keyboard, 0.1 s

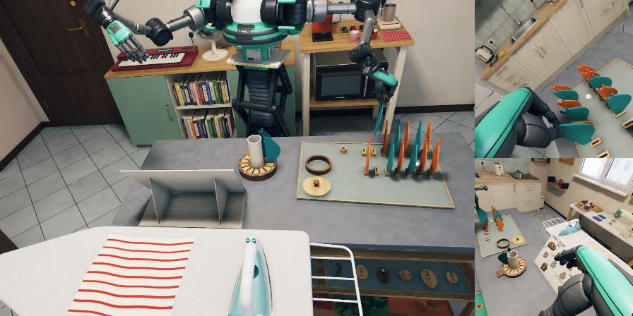R -422 425 1205, 38 90 19, 45 -1 -89, 96, tips 15 -12 123, 21 106 124, 4 106 125, -13 107 122, -28 104 102. L 483 706 1112, 0 100 0, -98 0 20, 0, tips 15 -40 125, 16 -54 126, 6 -44 66, -9 -41 60, -21 -40 54. Base. Camera 1764, -8 63 77, 99 13 0

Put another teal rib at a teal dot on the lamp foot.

L> a5 r22 s4
